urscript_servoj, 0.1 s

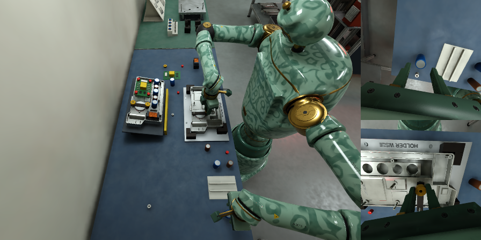R joints 103 9 -100 108 -117 95 -125, 369 25 95, -1 0 -100, -26 96 0, 24. L joints 55 104 -62 117 117 -87 -138, 321 504 88, 0 0 -100, 1 -100 0, 47. Torso joints 306. Base. Camera 504 557 819, 1 -55 -84, -100 0 -1
servoj([1.7977, 0.1485, -1.7511, 1.8832, -2.0392, 1.6594, -2.1835]) # right
rq_move(200) # right
servoj([0.9625, 1.8071, -1.0772, 2.0471, 2.0452, -1.5170, -2.4087]) # left
rq_move(146) # left
set_torso([0.306])
set_base([0.000, 0.000, 0.0000])

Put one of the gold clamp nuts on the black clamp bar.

servoj([1.7889, 0.1482, -1.7582, 1.8824, -2.0465, 1.6519, -2.1785]) # right
rq_move(223) # right
